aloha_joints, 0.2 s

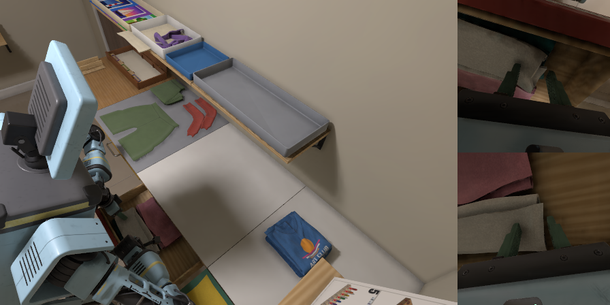R joints 65 52 -103 143 14 -80 -82, 224 -166 709, 22 13 -97, 1 -99 -13, 46. L joints 74 30 -110 136 20 -89 -67, 225 74 712, 22 -13 -97, 1 99 -14, 46. Torso joints 408. Base. Camera 201 -669 1831, 44 49 -75, 77 -64 3
[1.289, 0.523, -1.915, 2.377, 0.356, -1.561, -1.177, 0.42, 1.139, 0.913, -1.797, 2.488, 0.252, -1.395, -1.423, 0.41, 0.408, 0.000, 0.000, 0.000]

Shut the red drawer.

[1.300, 0.553, -1.912, 2.386, 0.378, -1.534, -1.192, 0.46, 1.150, 0.940, -1.792, 2.491, 0.284, -1.369, -1.438, 0.46, 0.408, 0.000, 0.000, 0.000]
